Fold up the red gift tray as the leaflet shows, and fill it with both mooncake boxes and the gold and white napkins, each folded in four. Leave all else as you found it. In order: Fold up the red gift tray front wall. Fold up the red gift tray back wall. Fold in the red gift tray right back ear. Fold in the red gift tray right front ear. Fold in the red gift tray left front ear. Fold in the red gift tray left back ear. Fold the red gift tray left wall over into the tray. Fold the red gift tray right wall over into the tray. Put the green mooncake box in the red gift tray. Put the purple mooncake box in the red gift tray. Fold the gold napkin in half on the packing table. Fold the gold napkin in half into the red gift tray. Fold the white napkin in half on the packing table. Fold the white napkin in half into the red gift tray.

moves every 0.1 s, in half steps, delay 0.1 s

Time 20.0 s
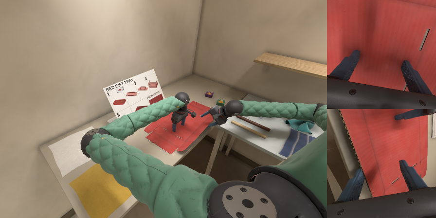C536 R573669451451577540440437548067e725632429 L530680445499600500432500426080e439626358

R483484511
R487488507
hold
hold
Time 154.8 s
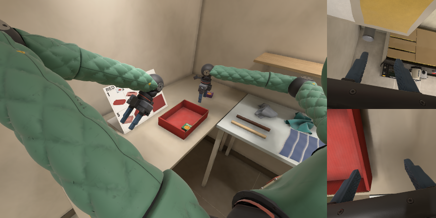C536 R576657499500600499554501584084e687597437 L464620380448564443573499432050e422527322

R540496580502494500500e475502510
R542498580502494500500
R541496584
R541496584502496498500
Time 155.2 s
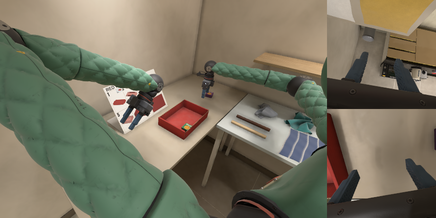C536 R585657516500600499551501586089e686597438 L464620380448564443573499432050e422527322

R541496582502494498500
R543496582502494500503
R543496582502496500500e446498520
R541498582502496500497
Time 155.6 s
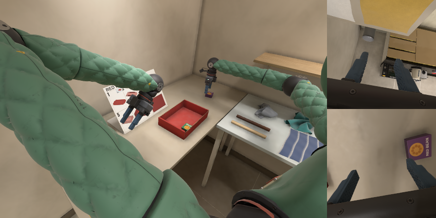C536 R594658534500600499548501588092e681597440 L464620380448564443573499432050e422527322

R544502580502496500500
R544522570
R544538556502498498500
R529532533
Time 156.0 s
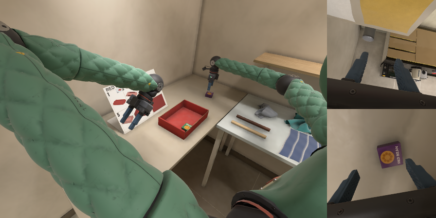C536 R603661550500600499546501589088e673597442 L464620380448564443573499432050e422527322

hold
hold
hold
R498496496500500500500
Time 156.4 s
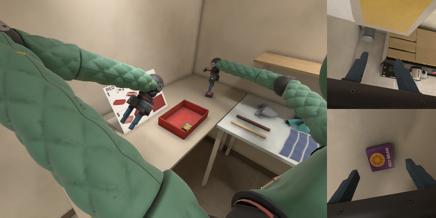C536 R606664553500600500545500589088e671599443 L464620379448564443573499432050e422527321

hold
hold
hold
hold
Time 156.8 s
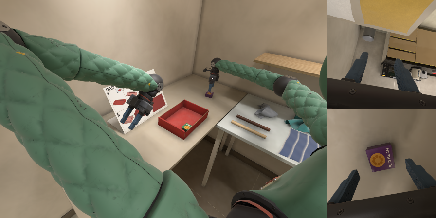C536 R606664553500600500545500589088e670599443 L464620380448564443573499432050e422527322

hold
hold
R498494496
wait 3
R498530496
R498564496e461534505
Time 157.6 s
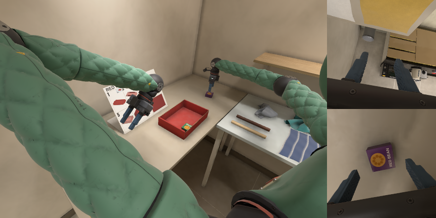C536 R606664553500600500545500589088e671599443 L464620380448564443573499432050e422527322

R498576496
R498560498
R498534496
hold
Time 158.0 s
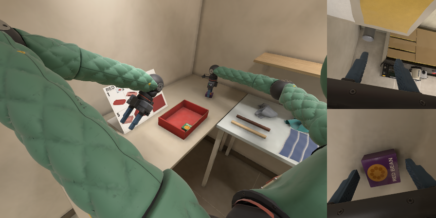C536 R605679553500600499545500589088e668604443 L464620380448564443573499432050e422527322

hold
R500494496500500500496
hold
R500496498500500500496
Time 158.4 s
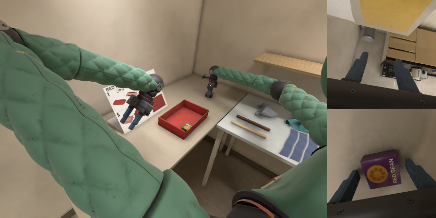C536 R606679552500600499545500589084e668605442 L464620379448564443573499432050e422527322

R500496498500500500496
R500494498502500500496
R498494496502500500496
R500494496500500500496
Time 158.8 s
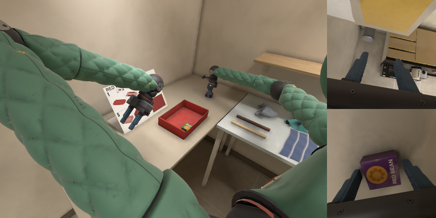C536 R606679553500600500545500589076e668605442 L464620380448564443573499432050e422527322

R500496496500500500496
R500496498500500500496
R500496498500500500496
R498496496500500500496
